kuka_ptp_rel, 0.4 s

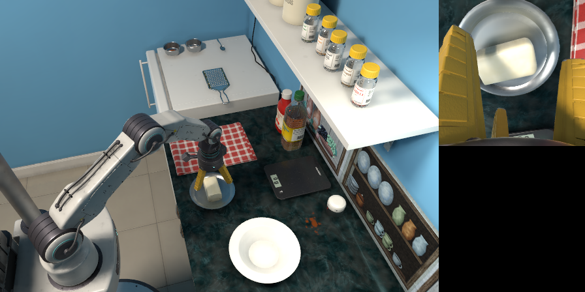R joints -29 57 73 49 29, 520 253 70, 0 0 -100, 0 100 0, 101. Torso joints 530. Camera 356 -559 1133, 16 66 -73, 97 -25 -2

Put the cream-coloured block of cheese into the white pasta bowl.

PTP_REL {A1 0.13, A2 4.16, A3 -0.38, A4 -3.83, A5 -0.55}
